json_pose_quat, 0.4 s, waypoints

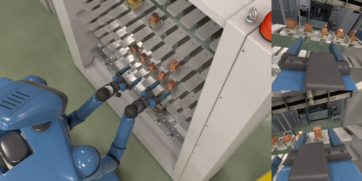R 650 -73 1176, 100 1 0, 1 -100 0, 74. L 601 127 1129, 100 0 0, 0 -100 0, 94. Base. Camera 55 -632 2596, 29 39 -87, 78 -62 -2
{"right": {"position": [0.650, -0.073, 1.176], "rotation": [0.003, -0.708, -0.002, -0.707], "gripper": 0.074}, "left": {"position": [0.601, 0.127, 1.129], "rotation": [0.002, -0.709, -0.001, -0.705], "gripper": 0.094}, "base": [0.000, 0.000, 0.000]}

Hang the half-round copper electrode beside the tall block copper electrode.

{"right": {"position": [0.655, -0.072, 1.324], "rotation": [0.002, -0.707, -0.002, -0.707]}}
